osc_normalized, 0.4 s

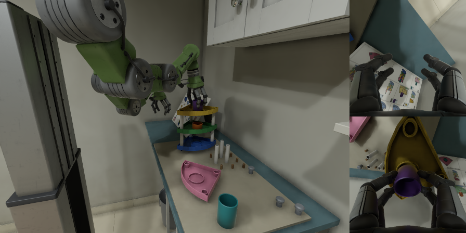R 502 248 273, 21 3 -98, -17 99 0, 39, tips 19 -27 146, 18 28 146, -18 27 146, -18 -27 146. L 357 528 167, 16 14 -98, -66 75 0, 66, tips 18 41 147, 18 -41 147, -18 -41 147, -18 41 147. Base. Camera 147 -586 478, 25 92 -29, 96 -26 0

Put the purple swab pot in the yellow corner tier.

[-0.002, 0.002, -0.044, -0.005, 0.023, 0.000, 0.61, 0.000, 0.000, 0.000, 0.000, 0.000, 0.000, 0.000, 0.000, 0.000, 0.000, 0.000, 0.000, 0.000, 0.000, 0.000, 0.000, 0.000, 0.000, -0.05, 0.000, 0.000, 0.000, 0.000, 0.000, 0.000, 0.000, 0.000, 0.000, 0.000, 0.000, 0.000, 0.000, 0.000, 0.000]
